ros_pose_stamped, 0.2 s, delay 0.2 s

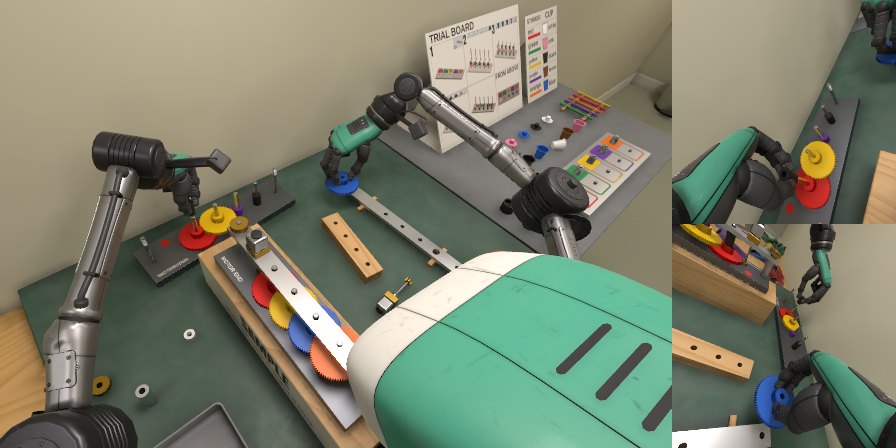R 639 -240 83, 1 4 -100, 37 93 4, 16, tips 14 33 124, 24 64 126, 6 65 125, -10 43 57, -22 42 51. L 714 69 114, 0 0 -100, -84 54 0, 8, tips 14 -33 124, 24 -55 126, 6 -57 125, -10 -43 56, -22 -41 51. Base. Camera 201 189 621, 48 -46 -75, -62 -78 8
right_pose: {position: {x: 0.6387, y: -0.2399, z: 0.0829}, orientation: {x: 0.190, y: 0.981, z: 0.022, w: 0.003}}
right_gripper: {position: 0.0161}
right_thumb: {thumb_x: 0.0143, thumb_y: 0.0334, thumb_z: 0.1241}
right_index: {index_x: 0.0242, index_y: 0.0637, index_z: 0.1257}
right_middle: {middle_x: 0.0055, middle_y: 0.0653, middle_z: 0.1254}
right_ring: {ring_x: -0.0104, ring_y: 0.0430, ring_z: 0.0567}
right_little: {little_x: -0.0220, little_y: 0.0416, little_z: 0.0513}
left_pose: {position: {x: 0.7140, y: 0.0692, z: 0.1139}, orientation: {x: -0.480, y: 0.877, z: 0.000, w: 0.002}}
left_gripper: {position: 0.0084}
left_thumb: {thumb_x: 0.0139, thumb_y: -0.0326, thumb_z: 0.1240}
left_index: {index_x: 0.0238, index_y: -0.0550, index_z: 0.1255}
left_middle: {middle_x: 0.0059, middle_y: -0.0570, middle_z: 0.1251}
left_ring: {ring_x: -0.0103, ring_y: -0.0430, ring_z: 0.0562}
left_little: {little_x: -0.0217, little_y: -0.0415, little_z: 0.0510}
base: {forward: 0.0000, left: 0.0000, turn_left: 0.000}

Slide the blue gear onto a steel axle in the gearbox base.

right_pose: {position: {x: 0.6709, y: -0.1993, z: 0.0833}, orientation: {x: 0.121, y: 0.992, z: 0.023, w: 0.004}}
right_gripper: {position: 0.0015}
right_thumb: {thumb_x: 0.0154, thumb_y: 0.0411, thumb_z: 0.1220}
right_index: {index_x: 0.0232, index_y: 0.0597, index_z: 0.1245}
right_middle: {middle_x: 0.0055, middle_y: 0.0620, middle_z: 0.1244}
right_ring: {ring_x: -0.0106, ring_y: 0.0432, ring_z: 0.0567}
right_little: {little_x: -0.0216, little_y: 0.0416, little_z: 0.0511}
left_pose: {position: {x: 0.7138, y: 0.0693, z: 0.1143}, orientation: {x: -0.480, y: 0.877, z: -0.001, w: 0.002}}
left_gripper: {position: 0.0000}
left_thumb: {thumb_x: 0.0154, thumb_y: -0.0437, thumb_z: 0.1209}
left_index: {index_x: 0.0224, index_y: -0.0484, index_z: 0.1230}
left_middle: {middle_x: 0.0058, middle_y: -0.0515, middle_z: 0.1226}
left_ring: {ring_x: -0.0107, ring_y: -0.0426, ring_z: 0.0558}
left_little: {little_x: -0.0213, little_y: -0.0414, little_z: 0.0509}
base: {forward: -0.0001, left: 0.0000, turn_left: 0.000}
